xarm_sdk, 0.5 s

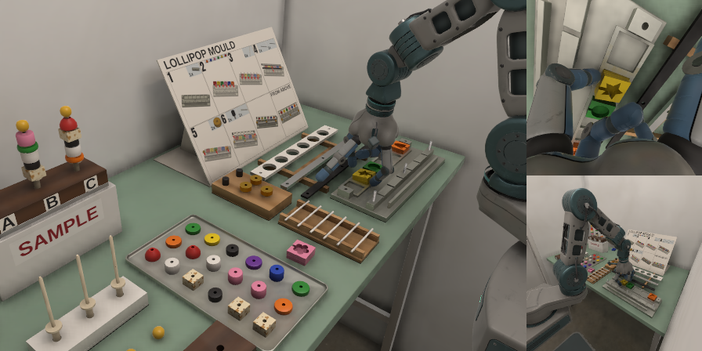R 521 -143 886, 9 -5 -99, 93 -35 10, 58, tips 0 -39 158, 129 0 133, 0 39 158, 23 0 99. Base. Camera 125 749 1434, 52 -67 -52, -77 -63 4
arm.set_servo_cartesian([521.3, -143.0, 886.2, 174.4, 1.0, 69.6])
arm.set_gripper_position(309)
arm.move_thumb(0.0, -38.7, 158.1)
arm.move_index(129.0, 0.0, 133.1)
arm.move_middle(0.0, 38.6, 157.6)
arm.move_ring(23.4, 0.0, 98.5)
base.move(0.0, 0.0, 0.0)

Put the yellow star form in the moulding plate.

arm.set_servo_cartesian([521.5, -143.0, 894.6, 174.2, 1.0, 69.6])
arm.set_gripper_position(308)
arm.move_thumb(0.0, -38.9, 156.4)
arm.move_index(128.9, 0.0, 133.3)
arm.move_middle(0.0, 38.1, 158.3)
arm.move_ring(23.3, 0.0, 98.5)
